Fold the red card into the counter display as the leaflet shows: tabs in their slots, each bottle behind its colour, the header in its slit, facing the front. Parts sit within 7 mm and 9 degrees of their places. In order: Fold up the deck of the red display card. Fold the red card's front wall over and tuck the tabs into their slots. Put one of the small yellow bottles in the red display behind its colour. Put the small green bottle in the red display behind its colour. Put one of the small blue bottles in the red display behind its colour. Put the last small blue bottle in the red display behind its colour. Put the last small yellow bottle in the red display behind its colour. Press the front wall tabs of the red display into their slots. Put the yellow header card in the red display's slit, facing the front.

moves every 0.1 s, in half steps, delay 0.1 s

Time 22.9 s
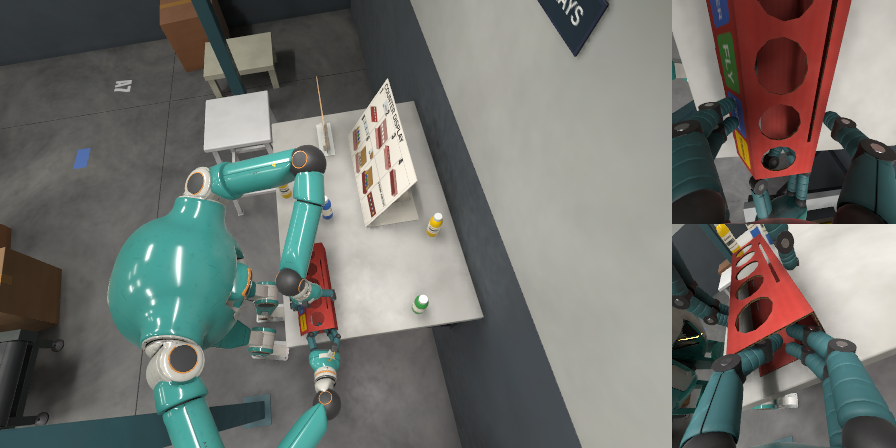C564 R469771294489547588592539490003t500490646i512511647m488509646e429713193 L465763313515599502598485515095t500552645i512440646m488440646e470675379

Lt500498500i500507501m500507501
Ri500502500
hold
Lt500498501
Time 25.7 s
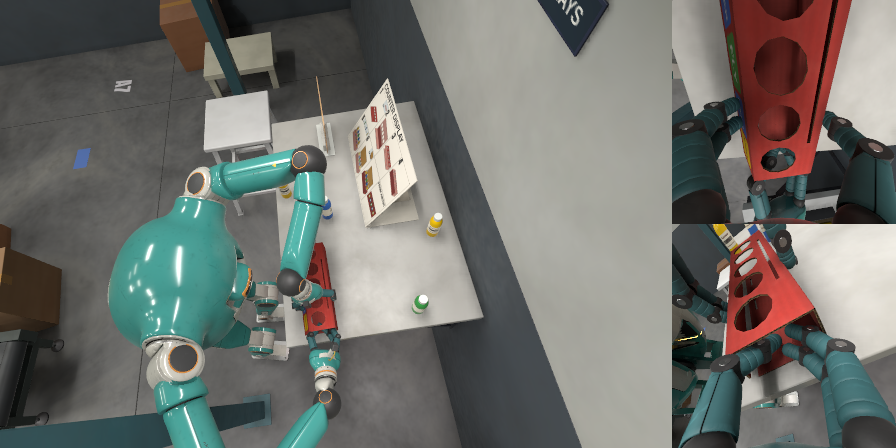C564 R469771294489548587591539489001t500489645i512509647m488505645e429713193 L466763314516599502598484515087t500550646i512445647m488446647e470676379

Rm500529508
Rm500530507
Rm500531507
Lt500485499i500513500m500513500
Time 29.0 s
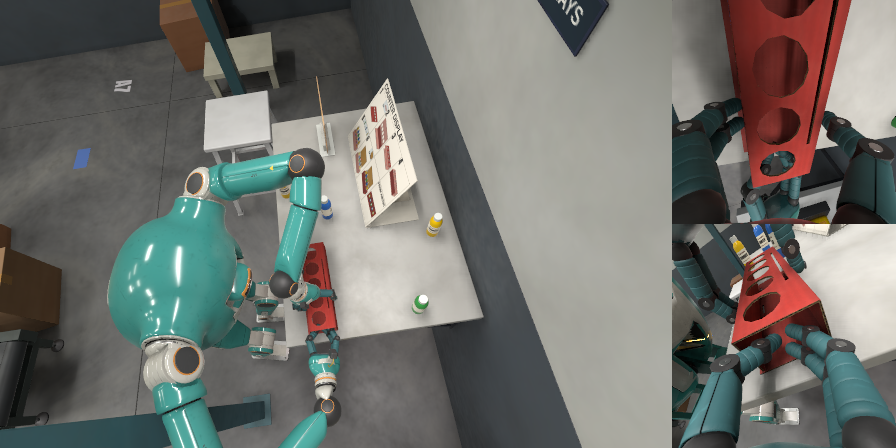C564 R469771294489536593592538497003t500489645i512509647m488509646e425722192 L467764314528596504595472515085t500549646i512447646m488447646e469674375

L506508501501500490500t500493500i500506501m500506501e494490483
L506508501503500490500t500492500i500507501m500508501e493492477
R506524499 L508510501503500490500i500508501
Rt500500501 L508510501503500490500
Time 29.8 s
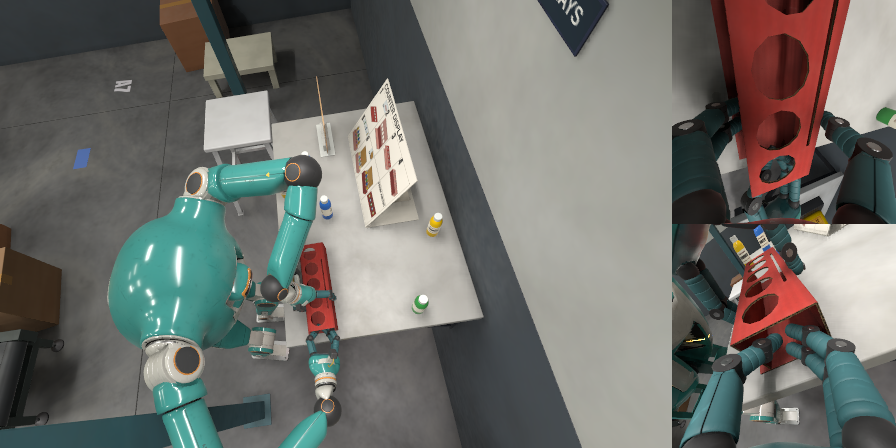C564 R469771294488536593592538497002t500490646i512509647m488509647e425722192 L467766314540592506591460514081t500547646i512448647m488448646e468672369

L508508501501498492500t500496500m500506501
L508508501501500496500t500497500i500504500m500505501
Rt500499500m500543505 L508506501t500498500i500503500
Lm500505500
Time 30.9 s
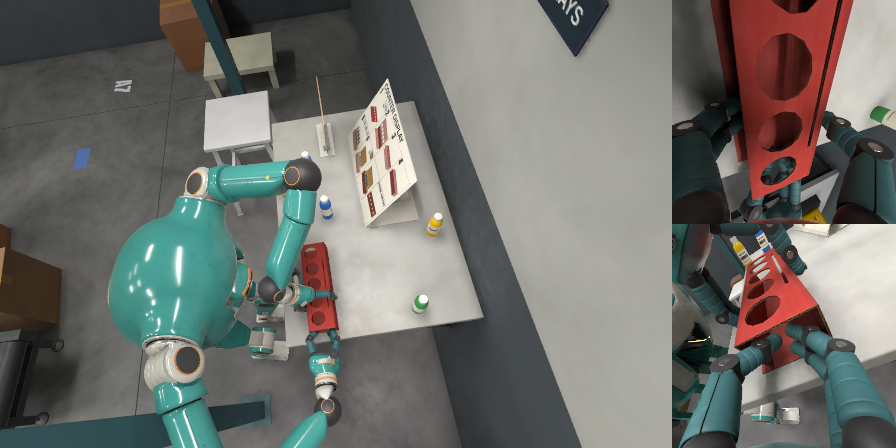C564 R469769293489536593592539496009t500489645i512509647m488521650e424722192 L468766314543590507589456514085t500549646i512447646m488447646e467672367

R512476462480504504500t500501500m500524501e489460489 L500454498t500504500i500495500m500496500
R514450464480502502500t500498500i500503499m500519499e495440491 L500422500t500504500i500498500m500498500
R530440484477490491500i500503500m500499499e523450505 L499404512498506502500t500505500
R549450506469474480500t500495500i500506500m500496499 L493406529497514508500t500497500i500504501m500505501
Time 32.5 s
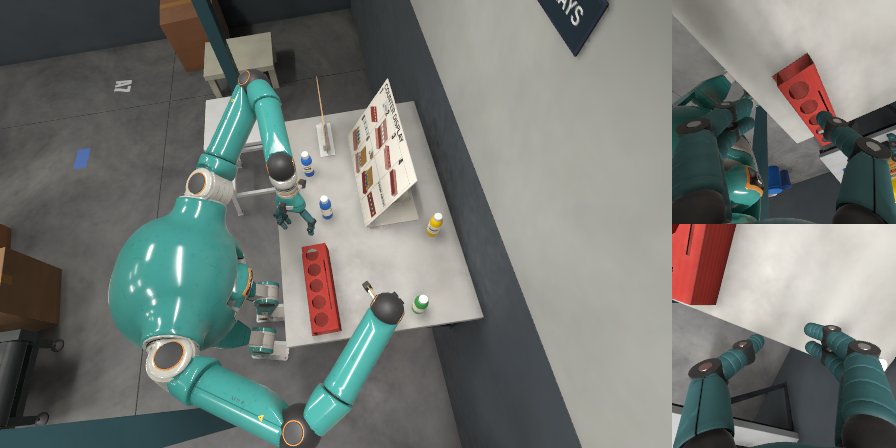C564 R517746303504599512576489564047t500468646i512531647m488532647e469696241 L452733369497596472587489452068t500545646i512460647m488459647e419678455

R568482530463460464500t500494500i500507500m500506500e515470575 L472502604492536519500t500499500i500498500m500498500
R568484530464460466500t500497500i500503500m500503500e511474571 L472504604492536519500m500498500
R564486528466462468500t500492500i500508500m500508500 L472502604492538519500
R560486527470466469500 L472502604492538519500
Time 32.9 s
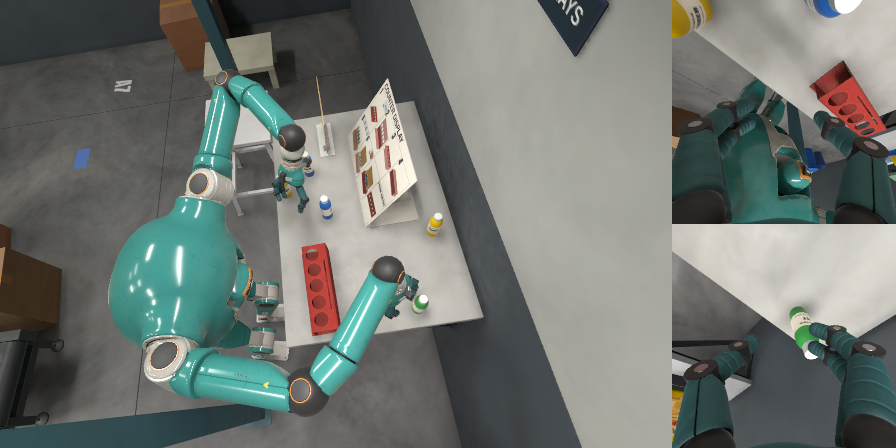C564 R533742309529595489551494586056t500463646i512536647m488536647e471690256 L445734392476592469572496431067t500543646i512459647m488459647e402683460

R541490519479476478500 L472504604492536519500
R519496510489488489500 L472510604494536519500
R506500501495496495500 L478522587494534517500
R502502500500498498500 L484532564496530515500
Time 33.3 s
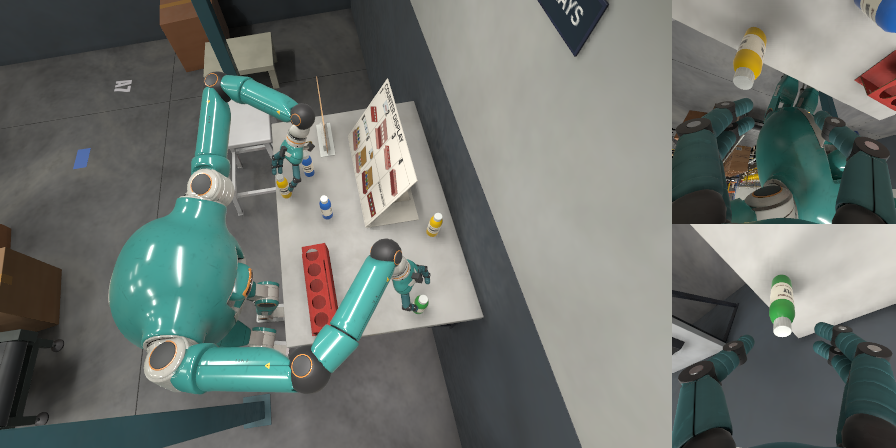C564 R540739312543588482537501593067t500457646i512541647m488542647e472689261 L438735414456585472552499415068t500543646i512458647m488458647e396683461

L491528541497522512500
L497518525499514508500
L499508510
hold
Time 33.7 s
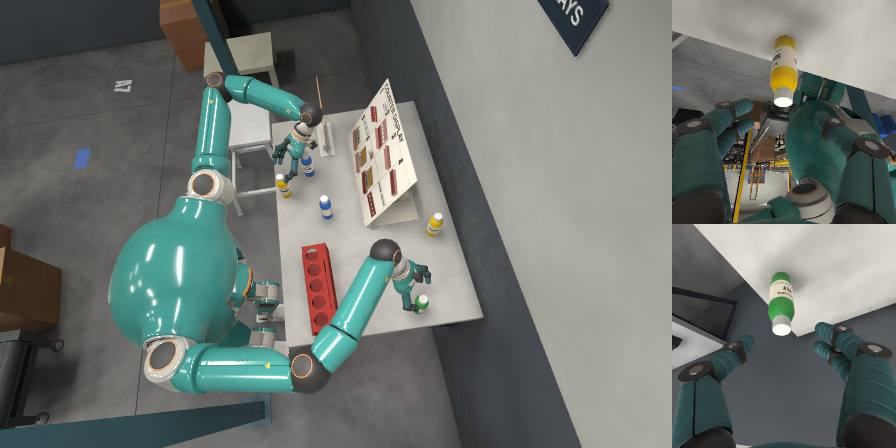C564 R540739312544588482537500593067t500457646i512542647m488542647e472690261 L436740422446580476540499408068t500543646i512458647m488458647e398684461

hold
hold
L496532497t500498500i500502500m500502500
L489562493t500492499i500506499m500506499
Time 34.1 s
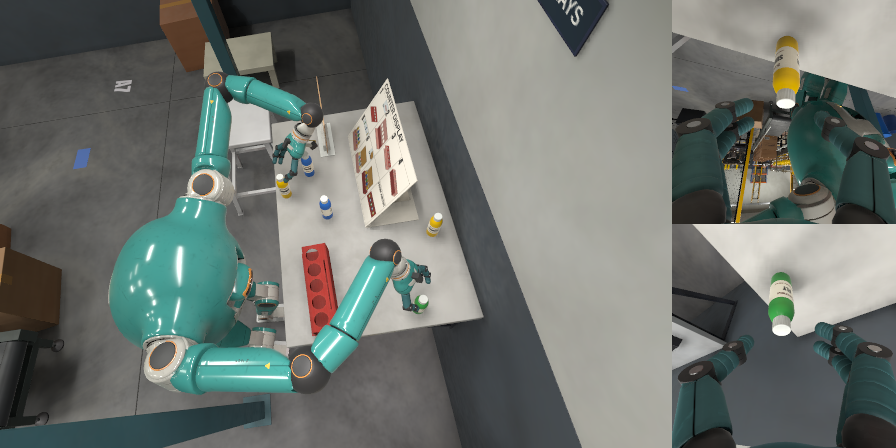C564 R540739312544588483537500593067t500457646i512542647m488542647e472690261 L436740422446581476540500408068t500543646i512458647m488458647e398684461

L487572492t500498500i500502500m500502500
L491566491t500491499i500507500m500507500
L493544493t500497500i500503500m500503500
L496520497t500489500i500511500m500511500
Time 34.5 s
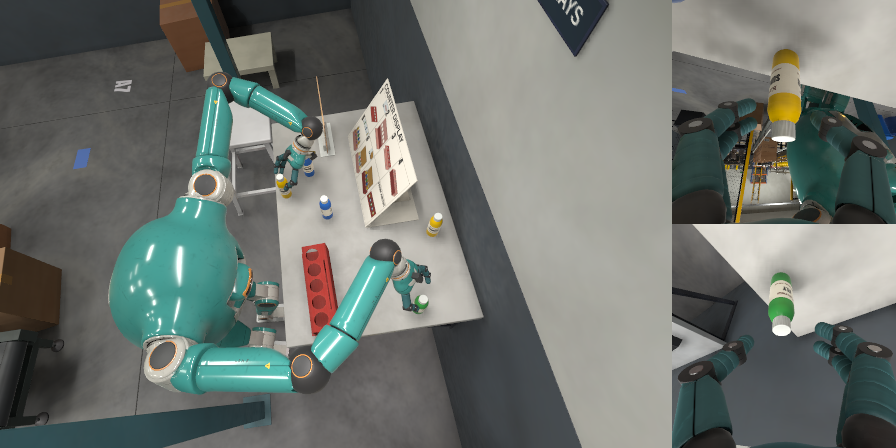C564 R540739312544588483537500593067t500457646i512542647m488542647e472690261 L434755420445580476540500408056t500537645i512463647m488463646e400684461

Lt500488500i500512500m500512500
Lt500488500i500512500m500512500
Lt500488500i500512500m500512500
L502498500t500499500i500501500
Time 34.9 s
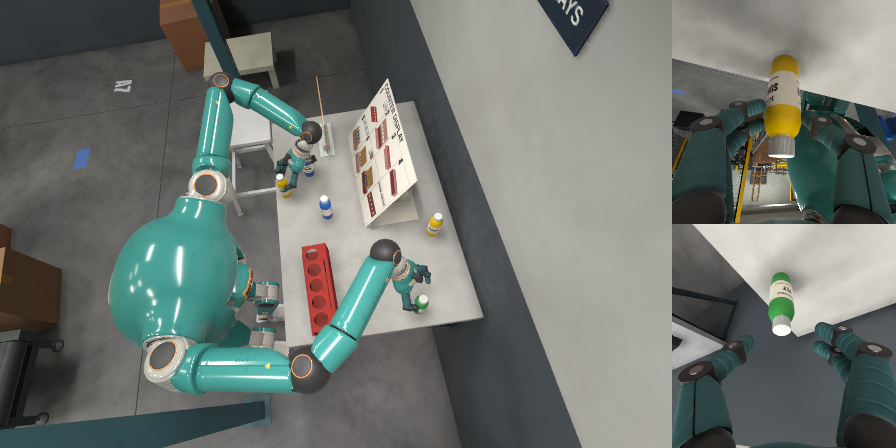C564 R540739312544588483537500593067t500457646i512542647m488542647e472690261 L433756420446581476540500408034t500526646i512474647m488474647e400684461

L500486500t500491497i500507498m500505498
L502470496t500483493i500513495m500511496
L511448476t500477490i500516494m500514494
L520432453t500479491
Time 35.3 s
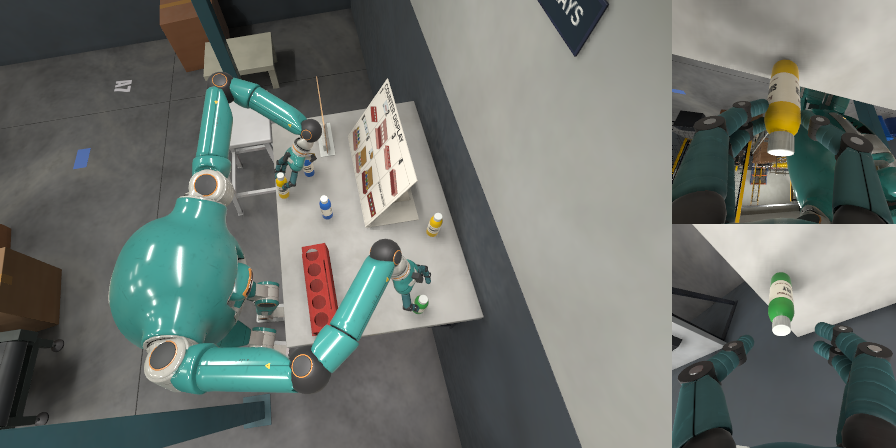C564 R540739312544588483537500593067t500457646i512542647m488542647e472690261 L434752419446581476540500408031t500524645i512476646m488476647e399684460

L527432438t500478491i500516495m500517494
L528442434t500479492
L531456426
L534472419e574486479
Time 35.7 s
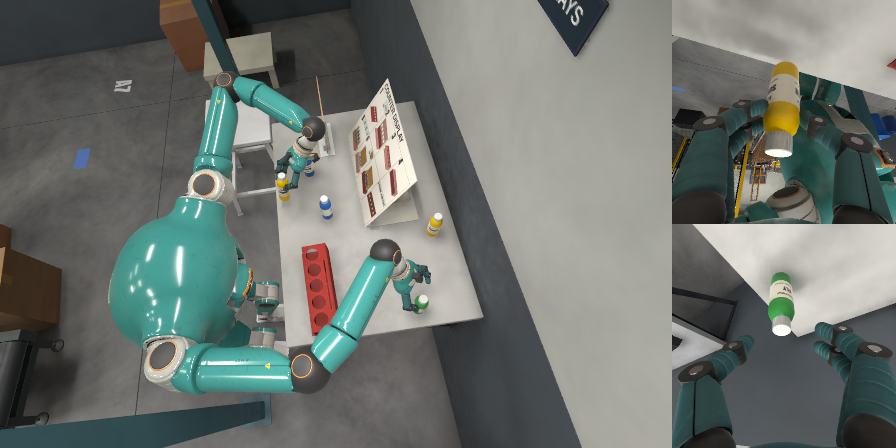C564 R540739312544588482537500593067t500457646i512542647m488542647e472690261 L440738406446581477540500408030t500523645i512476646m488475646e410683459

L538486413
R500500500 L539494409
L539502407
L541500406
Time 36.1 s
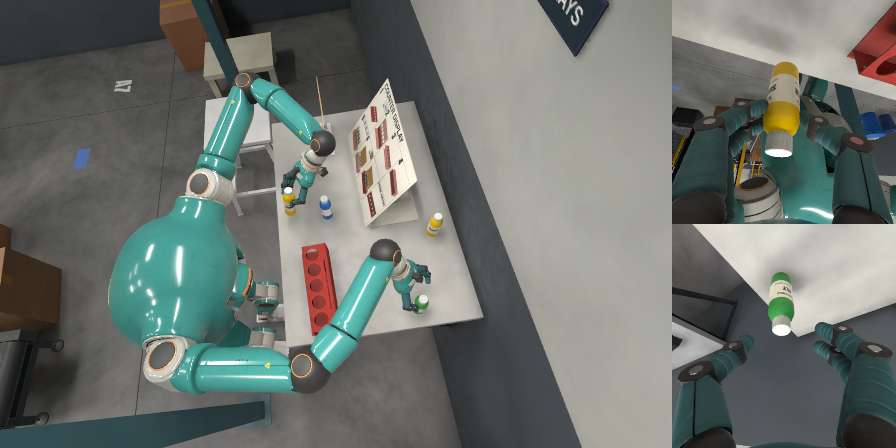C564 R540739312543588482537500593067t500457646i512542647m488542647e472689261 L447735389446581477540500408030t500523645i512476646m488475646e424680454

L541500406e582490446
L539500407e577486438
L539500407500500498500
L537500411
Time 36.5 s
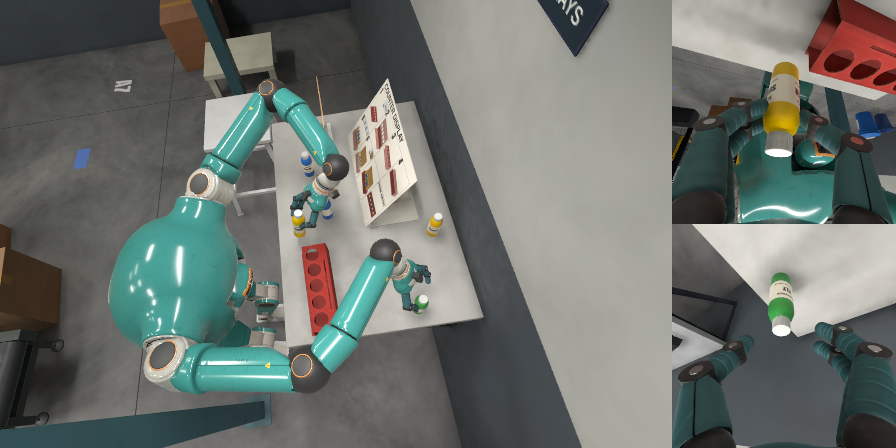C564 R540739312543588482537500593067t500457646i512542647m488542647e472690261 L456735366446581477540501408030t500523645i512476646m488475646e447678438

L529508428
L520516451
L511514476
L505508493
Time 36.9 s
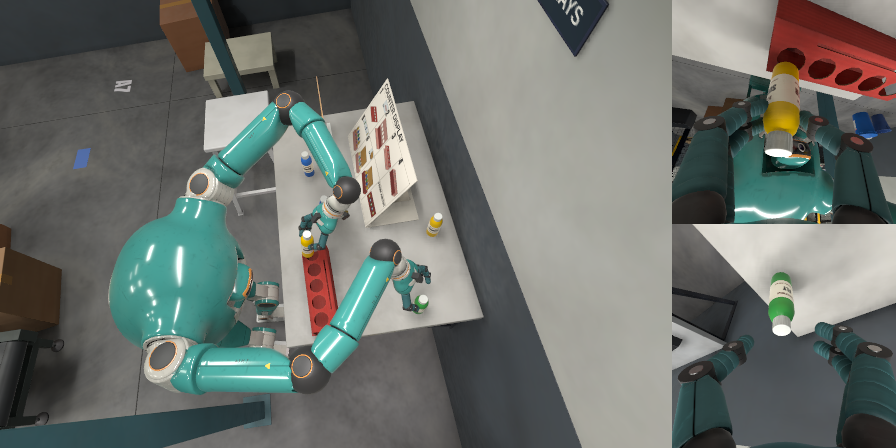C564 R540739312543588482537500593067t500457646i512542647m488542647e472690261 L462738352446581477539500408030t500523645i512476646m488475646e456679429

L500504500
hold
hold
hold
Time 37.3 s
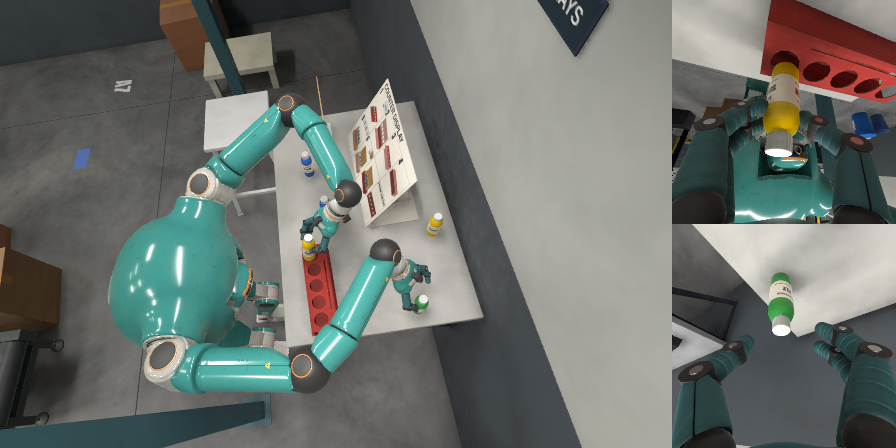C564 R540739312544588483537500593067t500457646i512542647m488542647e472690261 L462738352446581477540500408030t500523645i512476646m488475646e456679429

L500498500507500491500
L502496500514500482500
L502496498510500487500
hold
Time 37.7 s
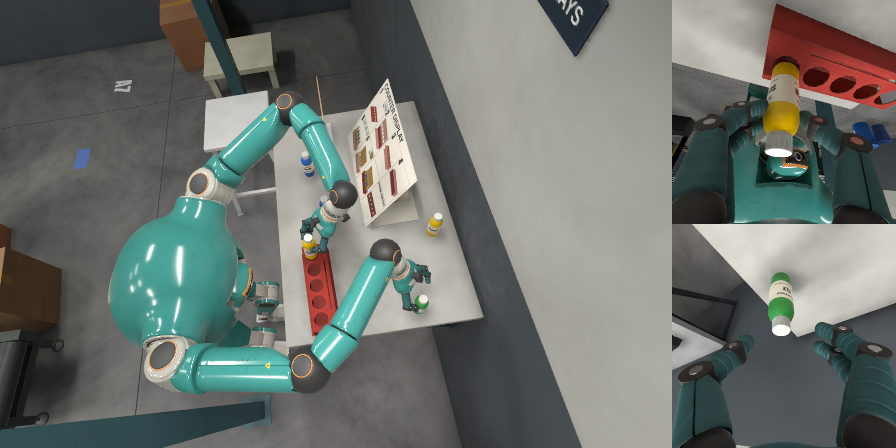C564 R540739312544588483537500593067t500457646i512542647m488542647e472689261 L463738352453586482540503408030t500523645i512476646m488475646e455676428

hold
L500500502
hold
hold
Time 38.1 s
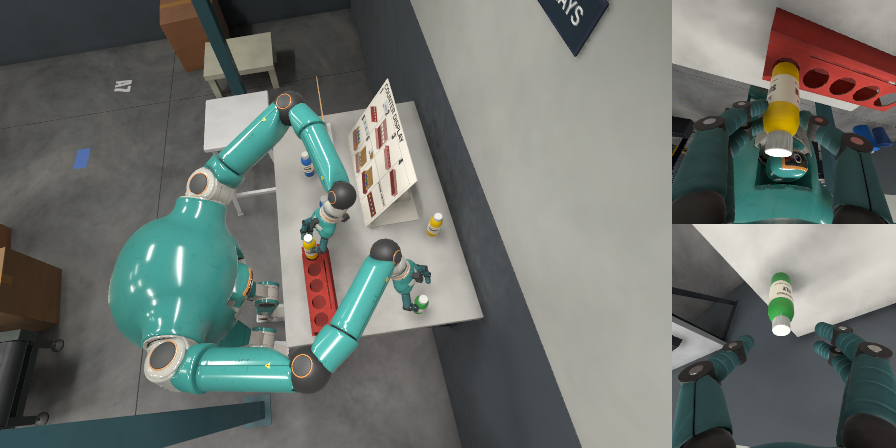C564 R540739312544588483537500593067t500457646i512542647m488542647e472690261 L463738352453587482540503408030t500523645i512476646m488475646e455676428

hold
L498502498502500498500
L493506495505500493500
L493508495
L498510496502500498500
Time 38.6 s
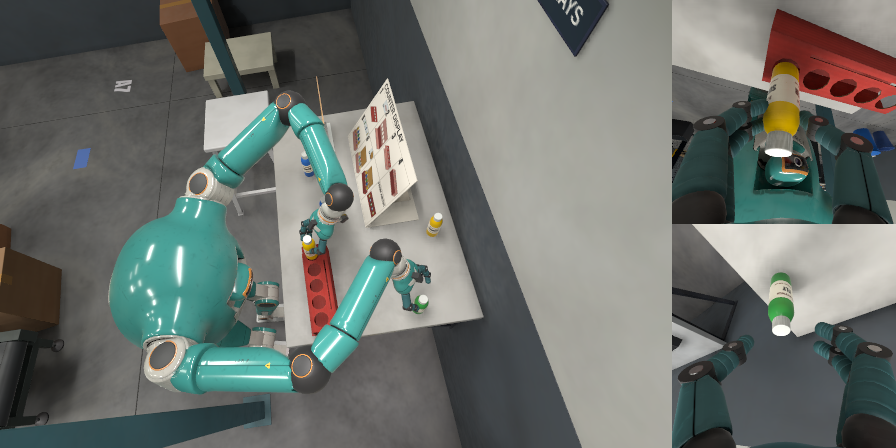C564 R540739312544588483537500593067t500457646i512542647m488542647e472690261 L462739351456588484540504408030t500523645i512476646m488475646e456676427

L500512500
L500510500e500496498
L500506500
hold
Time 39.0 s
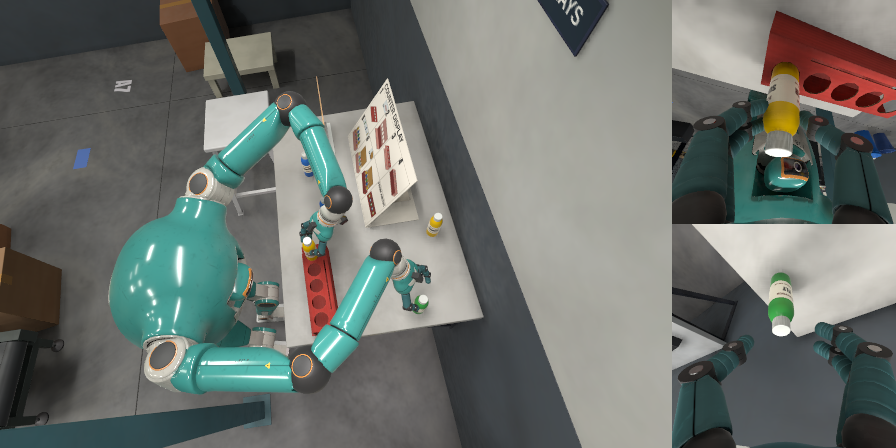C564 R540739312543588483537500593067t500457646i512542647m488542647e472690261 L462741351456588484540504408030t500523645i512476646m488475646e456676426

hold
R503532496t500502500i500498500m500498500 L498536500
R507562493t500505500i500497500m500497500 L498568500
R509578489t500503500 L500566500
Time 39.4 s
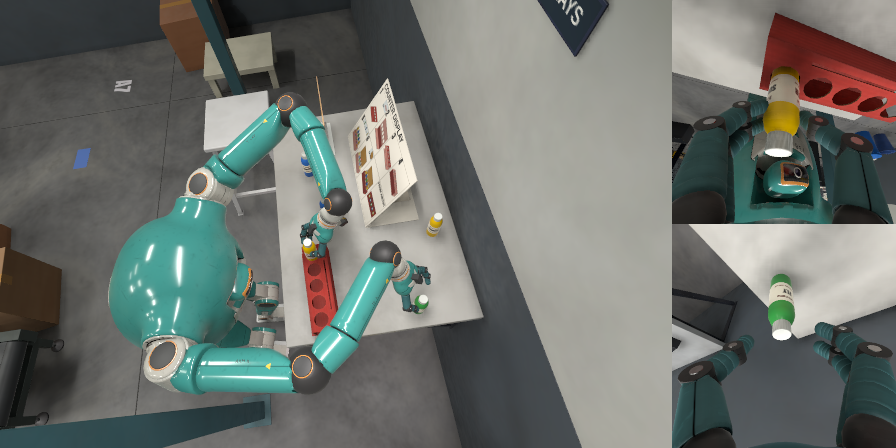C564 R541746311543588482537500593065t500459646i512541647m488541647e472693260 L461749351456588485540504408030t500523645i512476646m488475646e457679426

R509566491t500505500i500496500m500496500 L504542500t500485495i500512497m500514496
R505546493t500512498i500490499m500490499 L500524500t500495499i500504499m500505499
R502520498t500507500i500493500m500493500 Lt500501500i500499500m500499500
Rt500512500i500488500m500488500 Lt500502500i500498500m500498500
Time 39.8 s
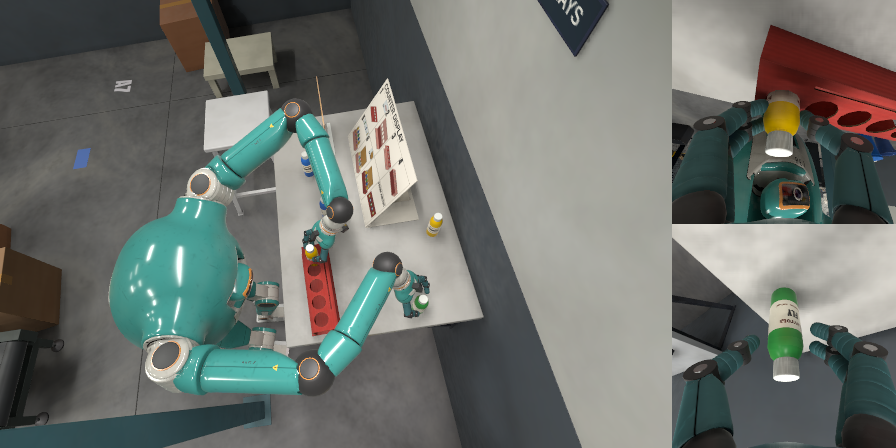C564 R542756310544588483537500593047t500468645i512533646m488533646e473699260 L462755351456588484540504408032t500524645i512475646m488475647e459682426

R500502500t500510501i500489500m500488500 L502496502t500503500i500497500m500497500
Rt500511500i500488500m500488500 L504478502t500503500i500496500m500496500
R500498500t500510500i500488500m500488500 L506456501t500511500i500490500m500490500
R500486500t500506498i500498499m500495498 L509430505m500492500e484466504
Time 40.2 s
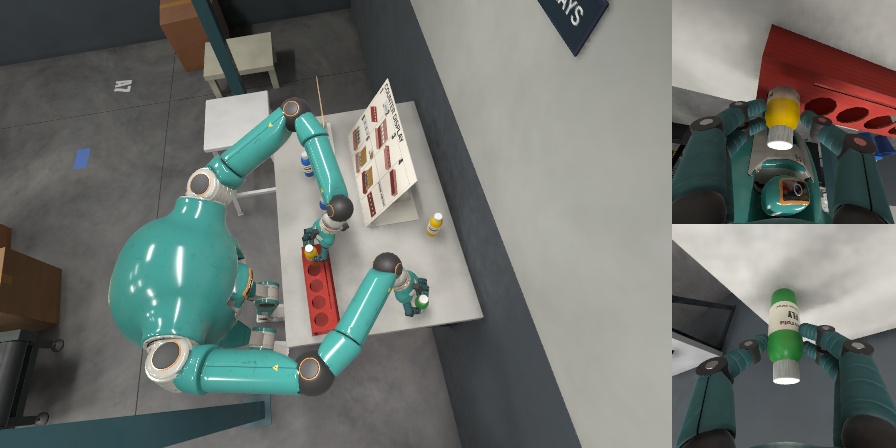C564 R542756310544588483537500593031t500476646i512522647m488525648e473699260 L463750351456588484540504408042t500529645i512471647m488470647e458680426

R494474501t500514494i500493497m500489496 L510416513500502500500t500504500i500497500m500498500e479460507
R461468513500508500500t500522490i500488495m500484493e495472493 L503436542500514498500t500504500i500496500m500497500
R422472524500516500500i500487495m500483494 L495472573500526498500t500503500i500497500m500497500
R407466532500518498500t500521491i500485495m500480493 L491490594498532496500
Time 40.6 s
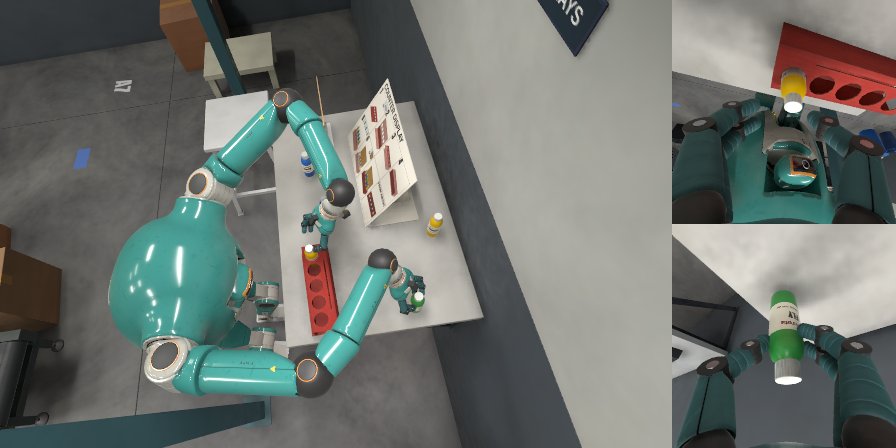C564 R534750312543588480542500591028t500478645i512522646m488526647e472694259 L463737360456589488531503405055t500536645i512465646m488465647e452675431

R403470530500518500500t500520492 L490500600498534496500t500503500i500497500m500497500
R405470528500520502500 L490504602500536496500
R403470530500520502500e496472519 L489504604500536496500t500502500i500498500m500498500
R403470532498520500500e495468529 L488502602500534496500
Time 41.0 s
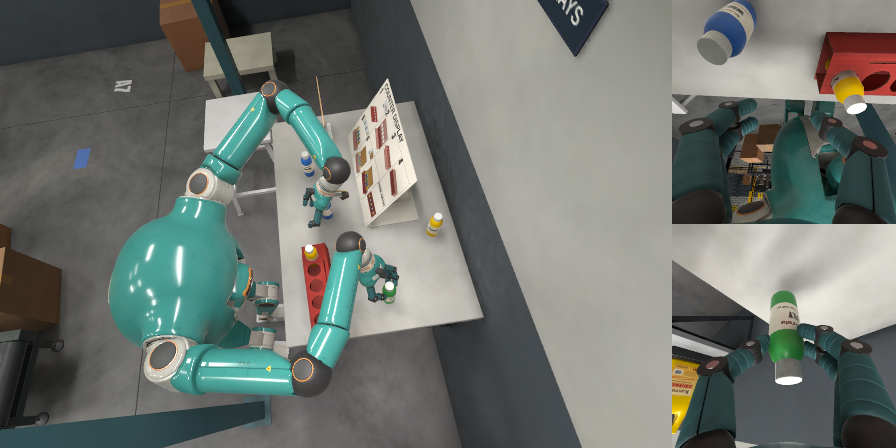C564 R513744318540588475554499584028t500478645i512522646m488525647e472689260 L461738383457590498505500400060t500539645i512462646m488462647e441678443

R403470532498518500500e490450533 L488502602500534496500t500502500i500498500m500498500
R403472532500518502500e485436540 L491502604500536496500
R401472530500520502500 L491500604499536494500t500502500i500498500m500498500
R399476528500520502500e472426548 L488500602499536494500
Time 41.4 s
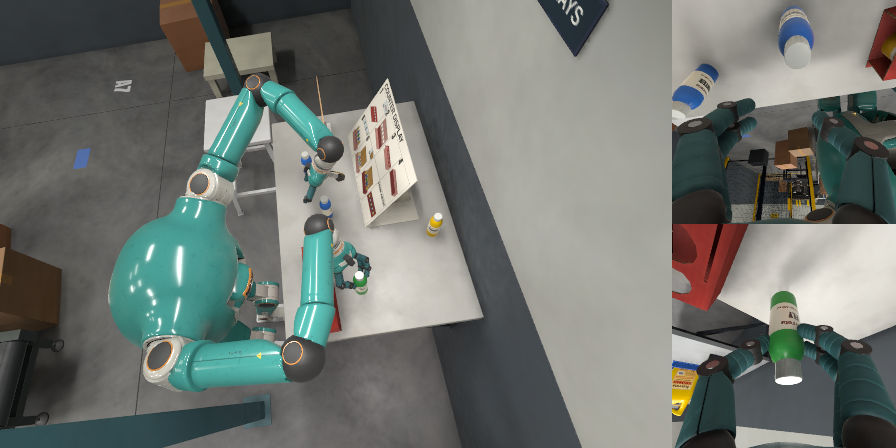C564 R492738325536588469565500576028t500478645i512522646m488525647e469679268 L459738406461592507480499402063t500541645i512460646m488460647e427680452

R400478522500520500500e469428546 L488502602500536496500t500502500i500498500m500498500
R401484512500520500500e470440536 L489502604500536496500
R407500499500518502500e477460525 L490504602500534496500
R427506495500514502500e482472520 L491500594500532496500i500499500m500499500
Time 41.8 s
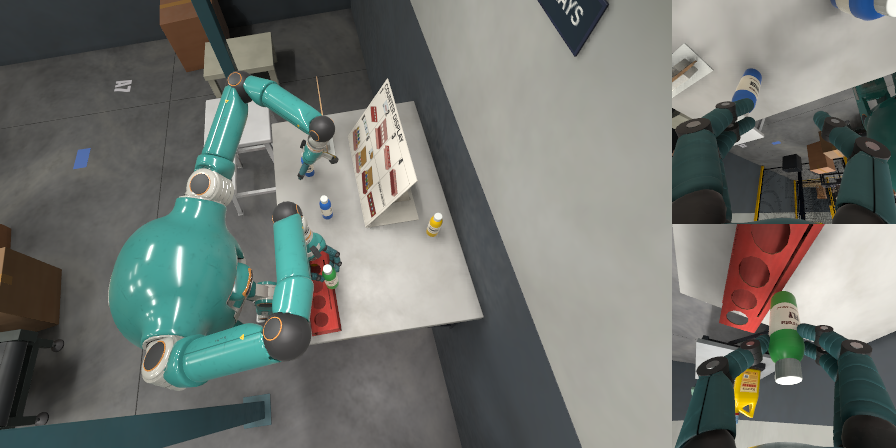C564 R471735327532588465575499566028t500478645i512522646m488525647e463665276 L457739428468593515455499411066t500542645i512459646m488459647e412682458

R445516493500512502500 L490502584500530496500
R469516496 L493502557500520498500
R490510499 L498500531502510498500
R500506502
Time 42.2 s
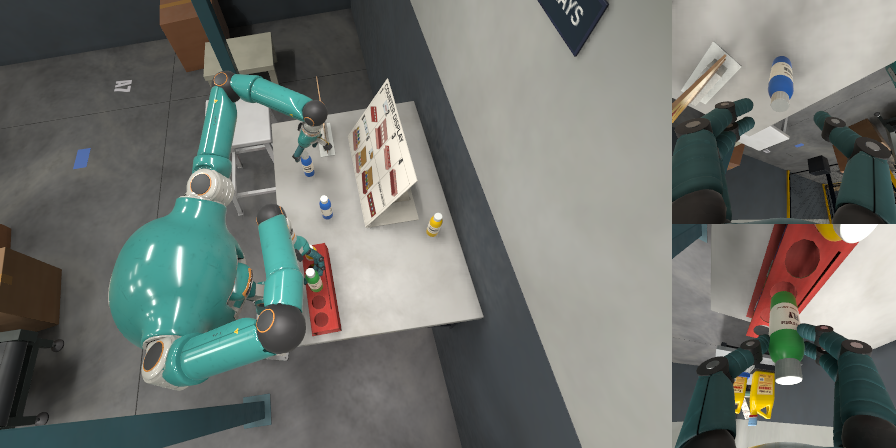C564 R463738326529588463578500562028t500478645i512522646m488525647e462665278 L455739441472594519442500419067t500542645i512459646m488459647e403683460

L500500502500502500500
R500500500
hold
hold
R500504500504500502500
